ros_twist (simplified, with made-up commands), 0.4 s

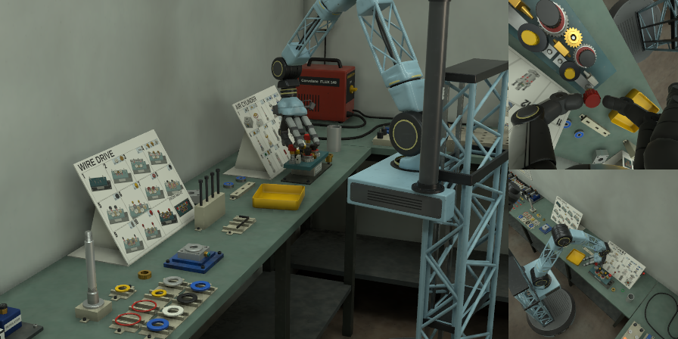R 573 -106 123, -18 12 -98, -84 50 21, 30, tips 0 -28 158, 30 124 157, 0 25 160, -30 124 157. Base. Camera -812 2098 809, 55 -78 -28, -82 -57 -1

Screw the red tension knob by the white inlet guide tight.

twist: {linear: {x: -0.003, y: 0.000, z: -0.010}, angular: {x: 0.00, y: 0.02, z: 0.31}}
gripper: {position: 0.011}
thumb: {thumb_x: 0.000, thumb_y: -0.002, thumb_z: 0.000}
index: {index_x: 0.000, index_y: 0.000, index_z: 0.000}
middle: {middle_x: 0.000, middle_y: -0.008, middle_z: -0.003}
ring: {ring_x: 0.000, ring_y: 0.000, ring_z: 0.000}
cmd_vel: {linear: {x: 0.000, y: 0.000}, angular: {z: 0.000}}
